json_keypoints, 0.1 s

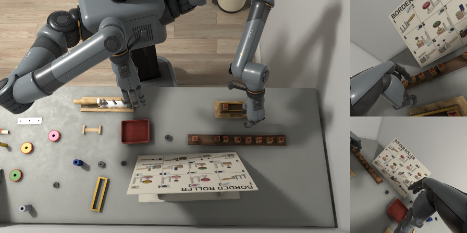R 345 -25 275, 0 0 -100, 100 0 0, 96, tips 17 -13 122, 29 106 123, 6 107 125, -18 107 121. L 516 369 109, -1 0 -100, -100 2 1, 19, tips 17 -21 123, 26 -71 125, 6 -43 75, -13 -40 66. Base. Camera 696 31 1107, -25 6 -97, 25 97 -1
{"right": {"points": [344.6, -24.6, 394.8, 286.7, -24.7, 274.7, 402.7, -24.7, 274.8], "thumb": [16.8, -12.7, 121.9], "index": [29.1, 106.0, 123.5], "middle": [5.6, 107.0, 124.6], "ring": [-18.0, 106.8, 121.1]}, "left": {"points": [516.2, 369.1, 228.5, 495.9, 369.7, 108.6, 535.3, 368.9, 108.4], "thumb": [17.1, -21.3, 123.4], "index": [25.7, -71.2, 124.9], "middle": [5.6, -43.3, 74.8], "ring": [-13.1, -40.1, 66.5]}, "base": [0.0, 0.0, 0.000]}

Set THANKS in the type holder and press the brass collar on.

{"right": {"points": [344.7, -24.6, 394.9, 286.8, -24.6, 274.9, 402.8, -24.7, 274.9]}, "left": {"points": [547.0, 388.1, 223.7, 526.6, 388.6, 103.7, 566.4, 387.8, 103.6], "thumb": [16.8, -20.8, 123.4], "index": [26.1, -71.9, 124.8], "middle": [5.6, -43.7, 74.2], "ring": [-13.2, -40.2, 66.2]}, "base": [0.1, 0.0, 0.000]}
